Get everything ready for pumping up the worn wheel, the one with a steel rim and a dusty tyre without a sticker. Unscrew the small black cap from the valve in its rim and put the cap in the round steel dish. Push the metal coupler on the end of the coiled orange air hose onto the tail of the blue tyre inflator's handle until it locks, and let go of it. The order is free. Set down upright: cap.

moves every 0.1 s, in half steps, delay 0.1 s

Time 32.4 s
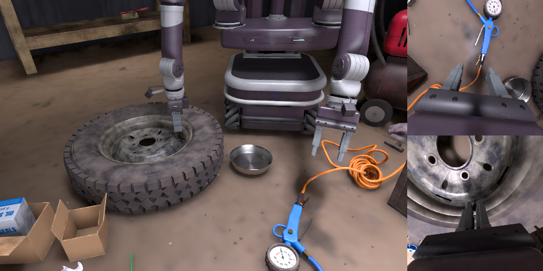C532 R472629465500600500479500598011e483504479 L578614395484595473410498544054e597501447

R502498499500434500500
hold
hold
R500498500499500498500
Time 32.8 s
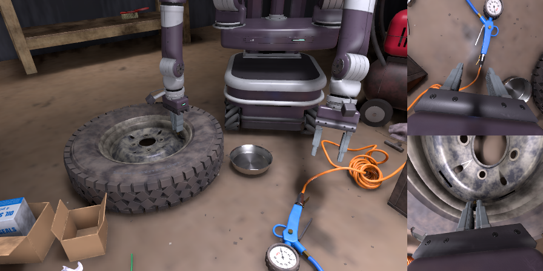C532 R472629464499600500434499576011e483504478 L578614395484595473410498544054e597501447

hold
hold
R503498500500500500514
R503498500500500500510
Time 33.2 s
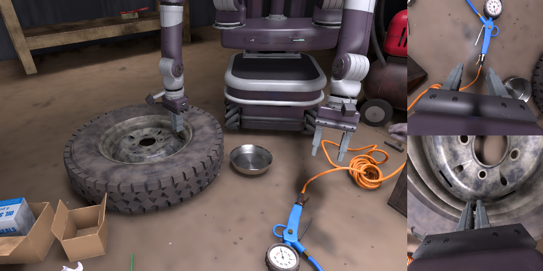C532 R472629464500600500434500575011e483504479 L578614395484595473410498544054e597501447

R500498500
hold
R500498500500508500500
R501498502500546500500
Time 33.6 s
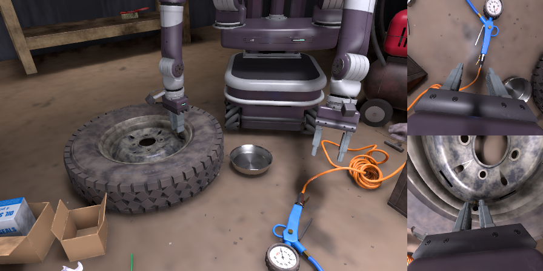C532 R472629464500600500434500575021e483504478 L578614395484595473410498544054e597501447

R501498502500586500500
R500498500500606500500
R500498500500610500500
R500498500500612500500
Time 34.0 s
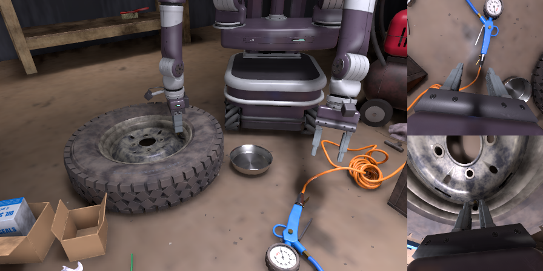C532 R472629464500600500482500598021e483504478 L578614395484595473410498544054e597501447

R500498500500610500500
R500498500500610500500
R500498500500610500500
R500498500500612500500
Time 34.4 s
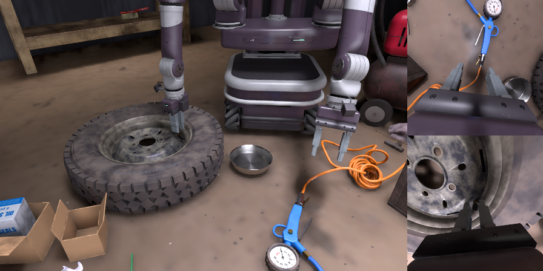C532 R472629464500600500561500579021e483504478 L578614395484595473410498544054e597501447

R500498500500610500500
R501498502500610500500
R501498502500610500500
R500498500499610498500
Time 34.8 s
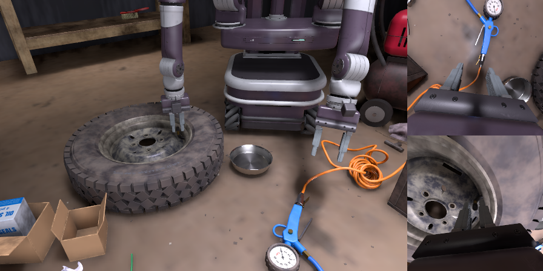C532 R472629464500600500600500509021e483504478 L578614395484595473410498544054e597501447

R500498500499610498500
R500498500500610500500
R501498502500610500500
R501498502500610500500
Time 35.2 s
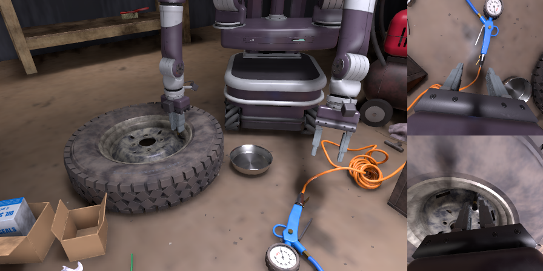C532 R472629464500600500574500432021e483504478 L578614395484595473410498544054e597501447

R500498500499604498500
R500498500499564498500
R500498500500524500500
hold
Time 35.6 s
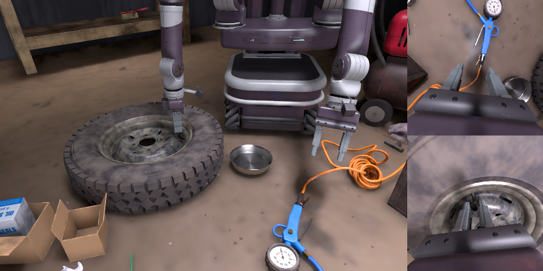C532 R472629464500600500514500401021e483504478 L578614395484595473410498544054e597501447

R500498500500498500479
hold
hold
hold
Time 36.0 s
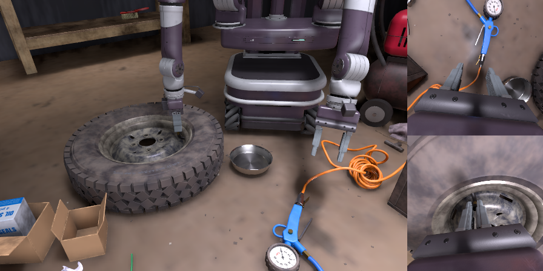C532 R472629465500600500512500401011e483504478 L578614395484595473410498544054e597501447

R500498500498492501500
R500498500498454501500
R500498500500414500500
R500498500500394500500
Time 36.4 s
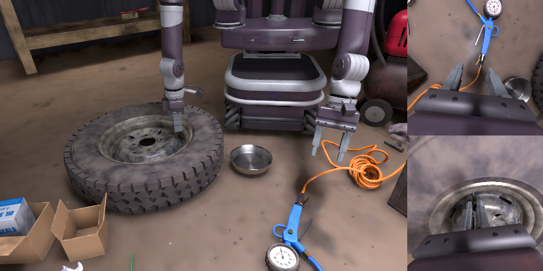C532 R472629465500600500526500404011e483504478 L578614395484595473410498544054e597501447

R500498500500390500500
R500498500501390502500
R500498500500390503500
R502498499498390501500
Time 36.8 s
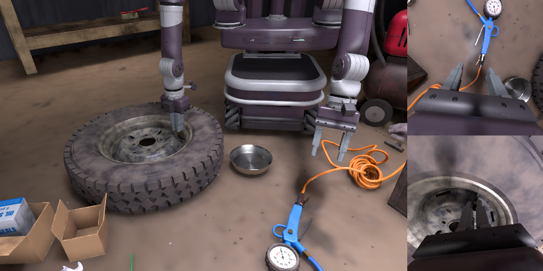C532 R472629465500600500588500453011e483504478 L578614395484595473410498544054e597501447

R502498499500390500500
R502498499500390500500
R502498499500390500500
R502498499500390500500
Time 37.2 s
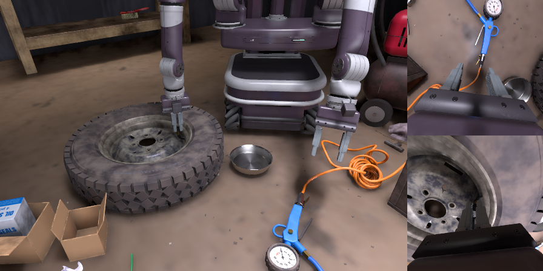C532 R472629465500600500594500533011e483504478 L578614395484595473410498544054e597501447

R502498499500390500500
R502498499500390500500
R502498499500388500500
R502498499500390500500
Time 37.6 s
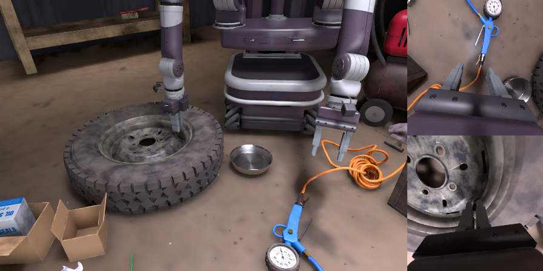C532 R472629465500600500539500592011e483504478 L578614395484595473410498544054e597501447

R502498499500390500500
R502498499499388498500
R502498499499398498500
R500498500498436501500
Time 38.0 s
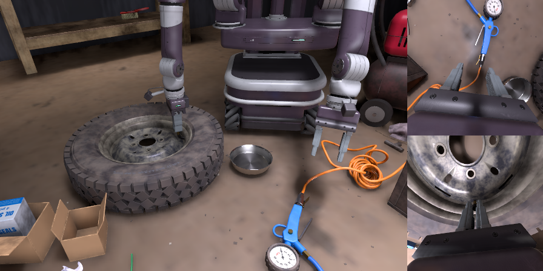C532 R472629465500600500458500591011e483504478 L578614395484595473410498544054e597501447

R500498500498476501500
hold
hold
R502498499500502500515
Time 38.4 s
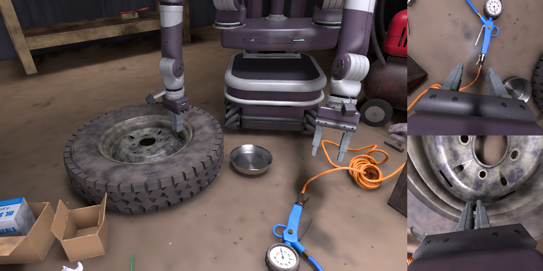C532 R472629464500600500434500575011e483504478 L578614395484595473410498544054e597501447

R502498499500502500510
R501498502500500500500
hold
R500498500500508500500
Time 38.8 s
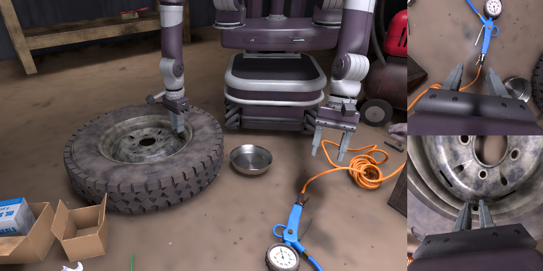C532 R472629464500600500434500575021e483504478 L578614395484595473410498544054e597501447

R500498500500546500500
R500498500500586500500
R500498500500606500500
R500498500500610500500
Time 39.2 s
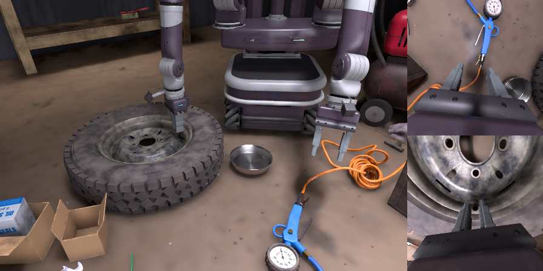C532 R472629464500600500463500593021e483504478 L578614395484595473410498544054e597501447

R500498500500612500500
R500498500500610500500
R500498500500610500500
R500498500500610500500
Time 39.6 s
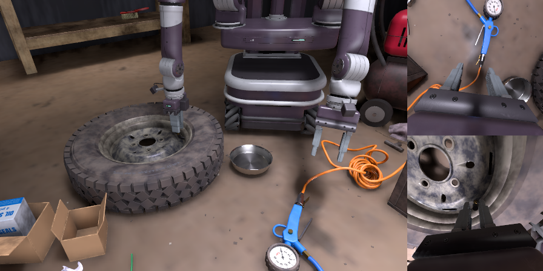C532 R472629464500600500543500590021e483504478 L578614395484595473410498544054e597501447

R500496500500610500500
R501498502500610500500
R501498502500610500500
R500498500500610500500
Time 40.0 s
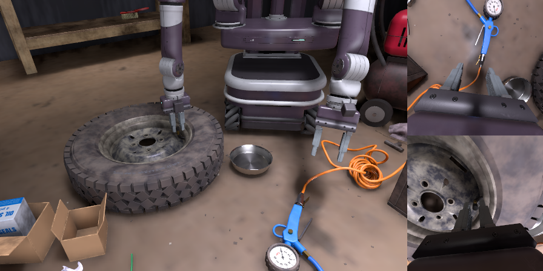C532 R472629464500600500596500529021e483504478 L578614395484595473410498544054e597501447

R500498500500610500500
R500498500500612500500
R500498500498610501500
R500498500498602501500
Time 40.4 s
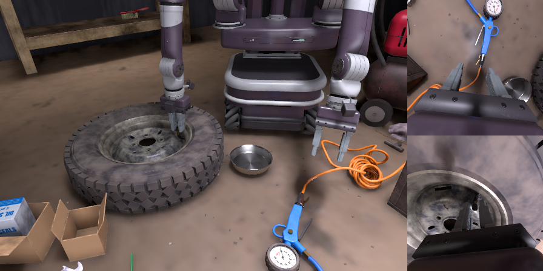C532 R472629464500600500586500449021e483504478 L578614395484595473410498544054e597501447

R501498502499564498500
R501498502499524498500
hold
R500498500500498500479
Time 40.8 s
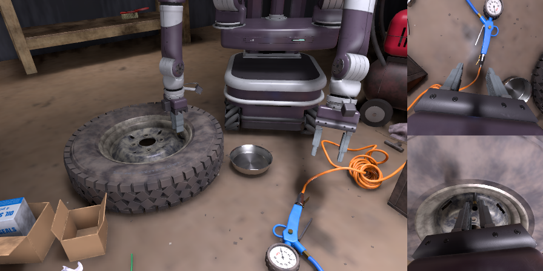C532 R472629464500600500551500414021e483504478 L578614395484595473410498544054e597501447

hold
hold
hold
R500498500500492500500
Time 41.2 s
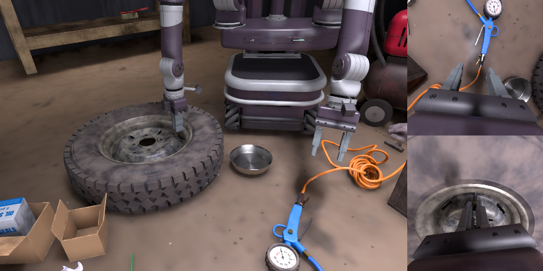C532 R472629465500600500552500414011e483504478 L578614395484595473410498544054e597501447

R500498500500454500500
R500498500500414500500
R500498500498396501500
R500498500500390503500
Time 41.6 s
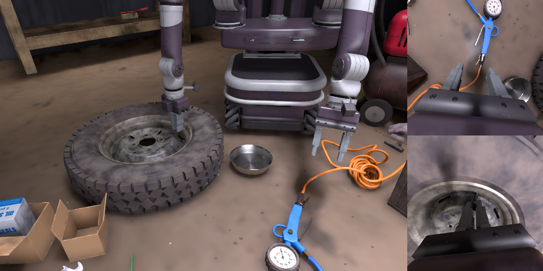C532 R472629465500600500577500436011e483504478 L578614395484595473410498544054e597501447

R500498500501390502500
R500498500500388500500
R500498500500390500500
R500498500500390503500
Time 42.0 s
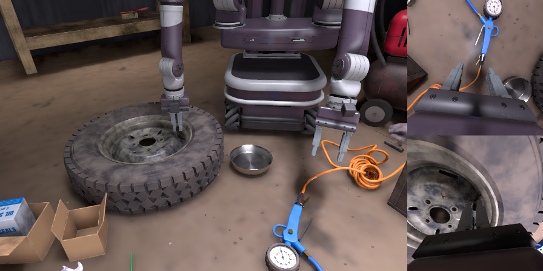C532 R472629465500600500599500513011e483504478 L578614395484595473410498544054e597501447

R500498500498388501500
R502498499500390500500
R500498500501390502500
R500498500498388501500
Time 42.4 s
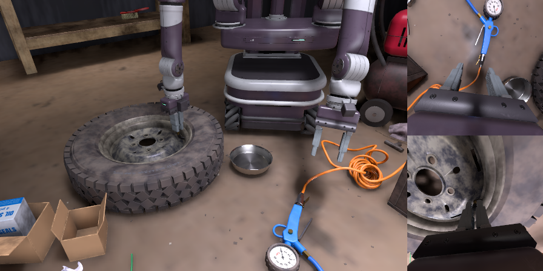C532 R472629465500600500558500582011e483504478 L578614395484595473410498544054e597501447

R500498500500388500500
R500496500500388500500
R502494499498390501500
R502492499498398501500
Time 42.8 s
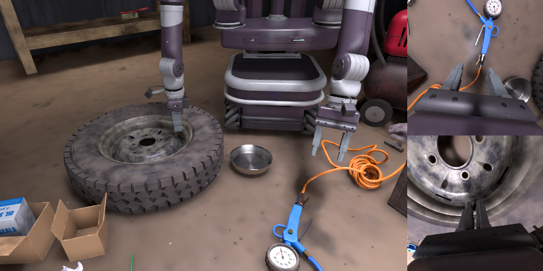C532 R472629465500600501478500598011e483504478 L578614395484595473410498544054e597501447

R500490500500436500500
R500490500
R500494500
R500496500500500500500
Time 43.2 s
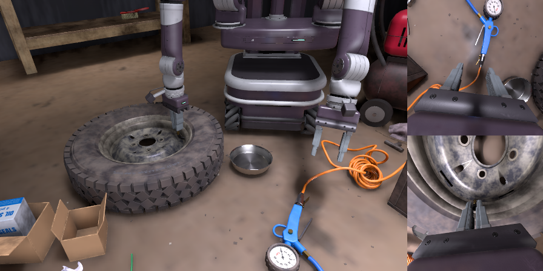C532 R472628464500600500435500576011e483502478 L578614395484595473410498544054e597501447

hold
hold
R500486500
R501472502
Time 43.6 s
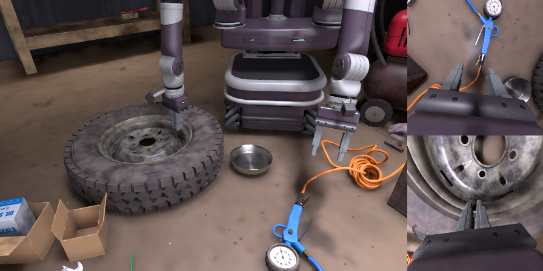C532 R472627464500600500435500576011e483502478 L578614395484595473410498544054e597501447

R506462500
R513458497500498500500
R541470486500490500500
R571486479500482500500
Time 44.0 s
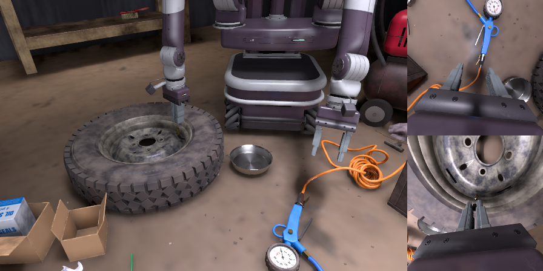C532 R474619464499600500434500575011e485496480 L578614395484595473410498544054e597501447

R590496473500478500500
R596500470500478497500
R599502471500478497500
R600502469499478498500
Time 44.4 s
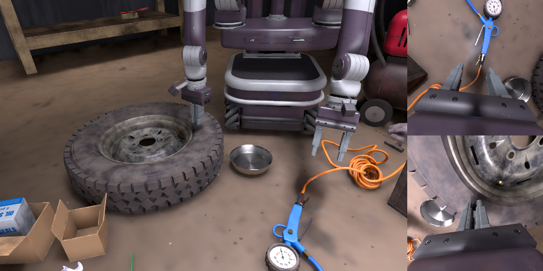C532 R493619458500600500423499563011e498494474 L578614395484595473410498544054e597501447

R600500469499476498500
R600502469499476498500
R600504469499478498500
R597512469499478498500
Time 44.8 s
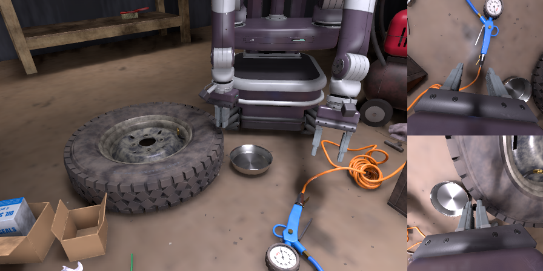C532 R514619451499600500413499549011e515494469 L578614395484595473410498544054e597501447

R587532473500482497500
R574556479502488499500
R555574484499494498500
R536578487
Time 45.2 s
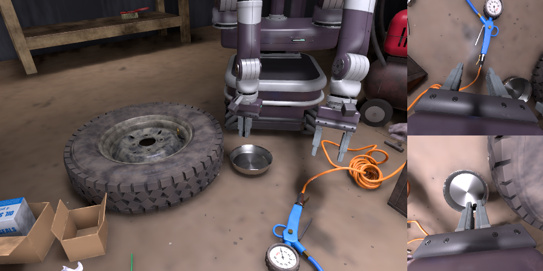C532 R531628446499600501408499539011e530502465 L578614395484595473410498544054e597501447

R523568493
R517550496
R509526498
R502508499
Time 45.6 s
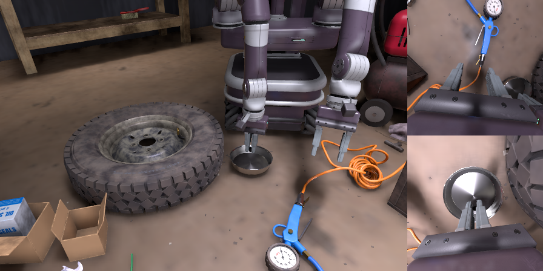C532 R536642444500600500408500539011e534516462 L578614395484595473410498544054e597501447

hold
hold
R500510500
R500520500
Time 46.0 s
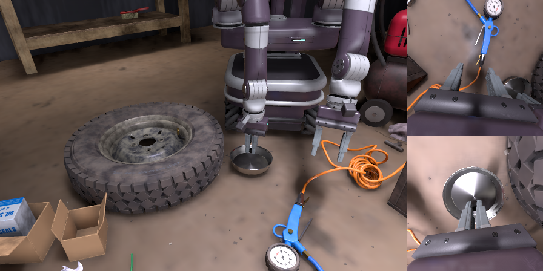C532 R536642444500600500408500539011e534517462 L578614395484595473410498544054e597501447

R500524500
R500524500
R500524500
R500522500
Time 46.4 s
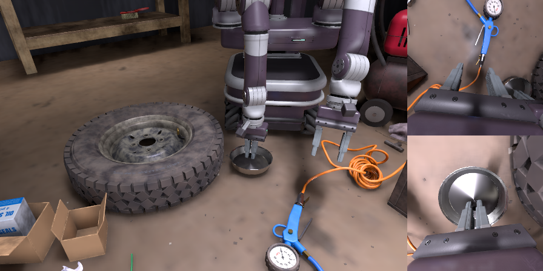C532 R536648444500600500408500539011e535522462 L578614395484595473410498544054e597501447

R501518502
R500512500
R500510500
R500508500
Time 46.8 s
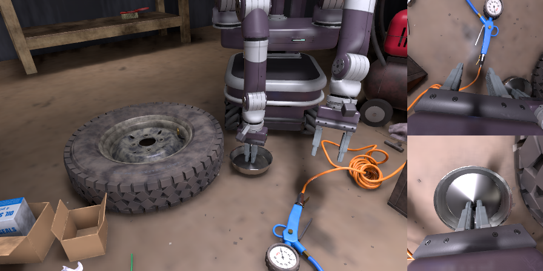C532 R536652444500600500408500539011e535526461 L578614395484595473410498544054e597501447

R500504500
hold
hold
R500502500500498500515
hold
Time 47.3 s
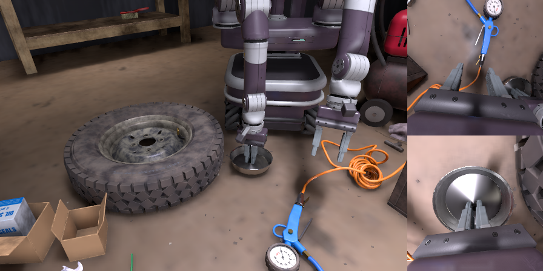C532 R536653444500600500408500538011e535527461 L578614395484595473410497544054e597501447

hold
hold
R500484500
R500462500
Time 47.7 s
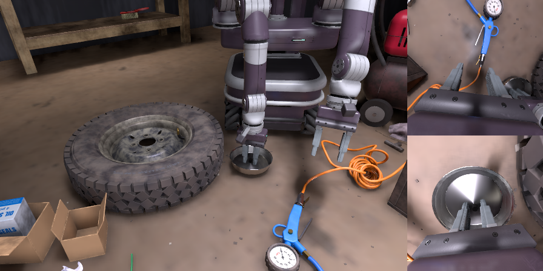C532 R536653444500600500407500538026e535528461 L578614395484595473410497544054e597501447

R500438503
R498422507
R497414515
R497412524
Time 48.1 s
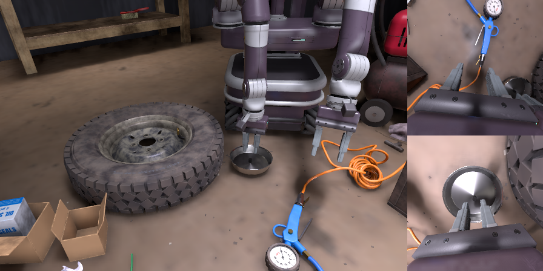C532 R536639445500600499407500538026e534516462 L578614395484595473410497544054e597501447

R496416532
R496420532
R496432530
R497448524
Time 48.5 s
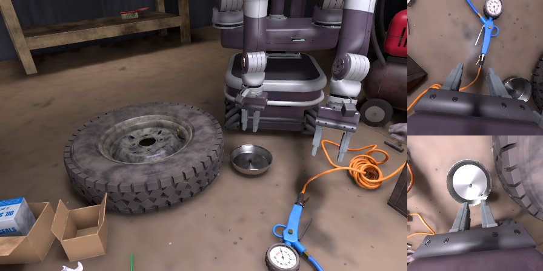C532 R535621451500600499407501538026e534498468 L578614395484595473410497544054e597501447

R499466517
R499484508
hold
hold
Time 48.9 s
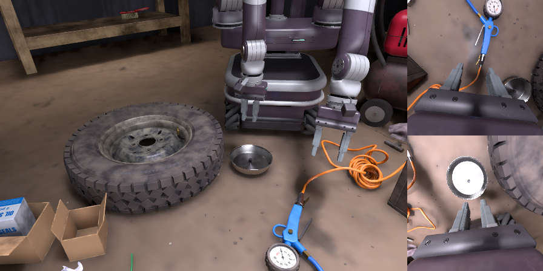C532 R535615454500600500407500538026e533490472 L578614395484595473410497544054e597501447

hold
hold
hold
hold
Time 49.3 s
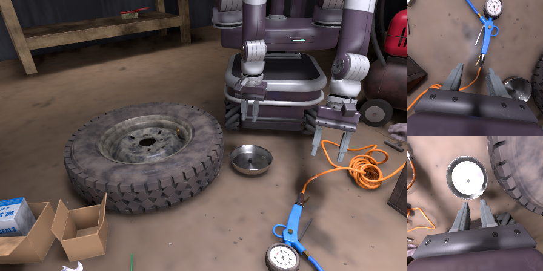C532 R535615454500600500407500538026e533490472 L578614395484595473410498544054e597501447

hold
hold
hold
hold
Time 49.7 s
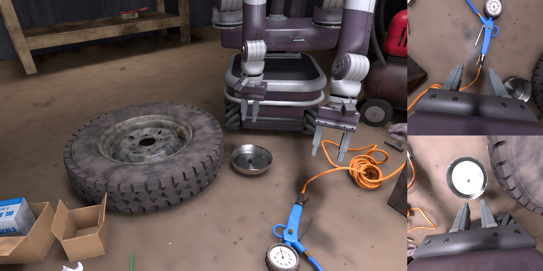C532 R535615454500600500407500538026e533490472 L578614395484595473410498544054e597501447

done
